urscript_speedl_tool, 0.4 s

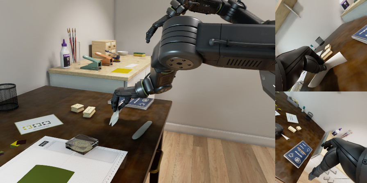R 96 58 963, 0 100 0, -96 0 27, 81, tips 13 -10 103, 18 89 104, 3 90 105, -11 90 102, -24 88 86. L -71 301 755, -42 91 5, 89 42 -16, 0, tips 13 -31 105, 17 -41 105, 6 -39 106, -11 -38 102, -23 -40 92. Camera 349, 1 29 96, 100 -4 0

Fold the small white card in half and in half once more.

speedl(in_tool([0.000, 0.000, 0.000, 0.00, 0.00, 0.00]), a=5) # right
rq_move(0) # right
set_thumb([0.000, 0.000, 0.000]) # right
set_index([0.000, 0.000, 0.000]) # right
set_middle([0.000, 0.000, 0.000]) # right
set_ring([0.000, 0.000, 0.000]) # right
set_little([0.000, 0.000, 0.000]) # right
speedl(in_tool([-0.006, 0.031, 0.009, 0.32, 0.03, 0.00]), a=5) # left
rq_move(255) # left
set_thumb([0.000, 0.000, 0.000]) # left
set_index([0.000, 0.000, 0.000]) # left
set_middle([0.000, 0.000, 0.000]) # left
set_ring([0.000, 0.000, 0.000]) # left
set_little([0.000, 0.000, 0.000]) # left
